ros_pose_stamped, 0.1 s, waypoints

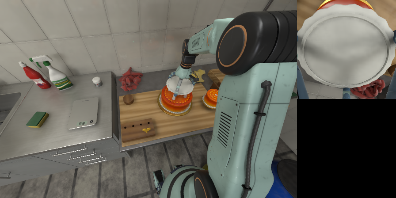R 496 -110 186, -1 1 -100, 12 99 1, 142, tips 0 -94 139, 80 46 140, -81 47 139. Base. Camera 46 194 686, 60 -13 -79, -21 -98 0
pose: {position: {x: 0.4965, y: -0.1101, z: 0.1855}, orientation: {x: -0.059, y: -0.998, z: -0.003, w: 0.003}}
gripper: {position: 0.1421}
thumb: {thumb_x: 0.0000, thumb_y: -0.0940, thumb_z: 0.1388}
index: {index_x: 0.0803, index_y: 0.0460, index_z: 0.1396}
middle: {middle_x: -0.0812, middle_y: 0.0466, middle_z: 0.1393}
base: {forward: 0.0000, left: 0.0000, turn_left: 0.000}

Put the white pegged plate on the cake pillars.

pose: {position: {x: 0.4980, y: -0.1105, z: 0.1785}, orientation: {x: -0.058, y: -0.998, z: -0.004, w: 0.004}}
gripper: {position: 0.1418}
thumb: {thumb_x: 0.0000, thumb_y: -0.0863, thumb_z: 0.1426}
index: {index_x: 0.0709, index_y: 0.0407, index_z: 0.1445}
middle: {middle_x: -0.0719, middle_y: 0.0408, middle_z: 0.1444}
base: {forward: 0.0004, left: -0.0002, turn_left: 0.001}
